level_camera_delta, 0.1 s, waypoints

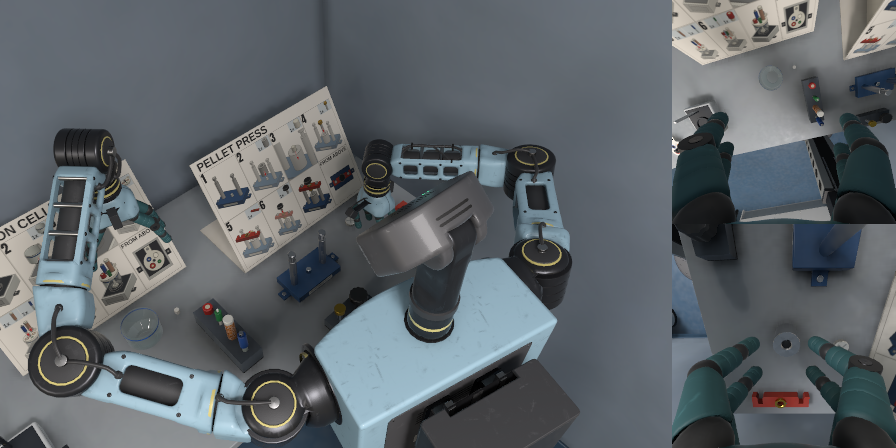R 88 1070 901, 0 100 0, -70 0 72, 50, tips 19 -33 131, 19 33 131, -19 33 131, -19 -33 131. L -373 804 641, 0 100 0, 88 0 48, 112, tips 19 66 131, 19 -66 131, -19 -66 131, -19 66 131. Base. Camera 1165, 0 76 65, 100 0 0

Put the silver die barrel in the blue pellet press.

R501532506500500500501t500500500i500500500m500500500r500500500 L499500500500500500500 B500500500
